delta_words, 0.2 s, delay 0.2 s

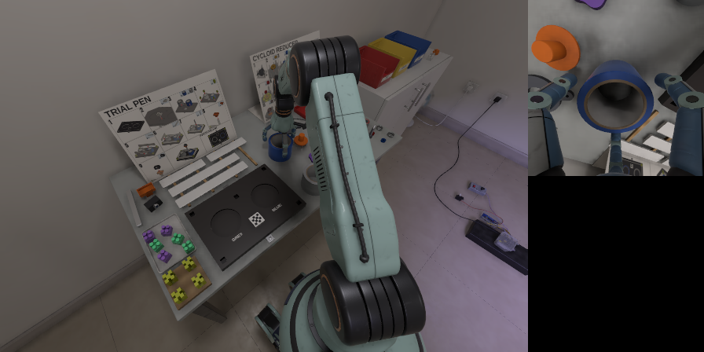R 70 644 655, 0 100 0, -77 0 -63, 121, tips 0 -69 147, 60 34 147, -60 34 147. Base. Camera 710, 0 80 60, 100 0 0

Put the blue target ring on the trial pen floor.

R right 0 tipaway 0 close 24t500513500i490494500m510495500 B500500500
